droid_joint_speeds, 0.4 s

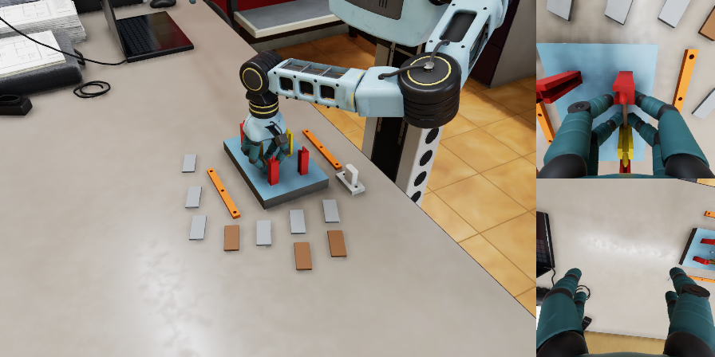R joints 102 82 -79 116 -78 109 126, 382 -360 313, 0 0 -100, 0 100 0, 112, tips 19 -66 131, 19 66 131, -19 66 131, -19 -66 131. L joints 69 27 -88 95 -110 84 59, 443 59 60, 0 0 -100, 98 -17 0, 1, tips 19 7 131, 19 -10 130, -19 -9 131, -19 9 131. Torso joints 674. Camera 869 690 680, -42 -62 -66, -82 58 -2

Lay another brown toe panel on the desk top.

[0.00, 0.00, 0.00, 0.00, 0.00, 0.00, 0.00, 0.00, 0.000, 0.000, 0.000, 0.000, 0.000, 0.000, 0.000, 0.000, 0.000, 0.000, 0.000, 0.000, 0.20, 0.05, 0.16, 0.17, 0.21, 0.25, 0.06, 1.00, 0.000, -0.003, 0.001, 0.000, 0.003, -0.003, 0.000, 0.006, -0.003, 0.000, -0.002, 0.000, 0.000]
